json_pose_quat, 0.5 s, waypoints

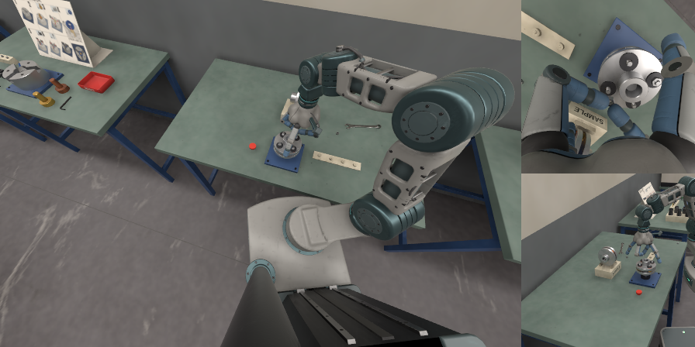R 412 -24 128, 0 0 -100, 57 82 0, 5, tips 0 -11 127, 102 0 153, 0 12 127, -102 0 153. Base. Camera 0 158 685, 42 -4 -91, -9 -100 0
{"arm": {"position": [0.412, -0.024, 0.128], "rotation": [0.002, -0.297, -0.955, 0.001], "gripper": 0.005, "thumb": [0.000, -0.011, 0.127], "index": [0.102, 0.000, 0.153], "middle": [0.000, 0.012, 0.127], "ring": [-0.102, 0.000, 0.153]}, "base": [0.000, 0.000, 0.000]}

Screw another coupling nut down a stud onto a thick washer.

{"arm": {"position": [0.412, -0.025, 0.112], "rotation": [0.002, -0.296, -0.955, 0.000], "gripper": 0.001, "thumb": [0.000, -0.010, 0.126], "index": [0.107, 0.000, 0.151], "middle": [0.000, 0.010, 0.125], "ring": [-0.107, 0.000, 0.151]}}
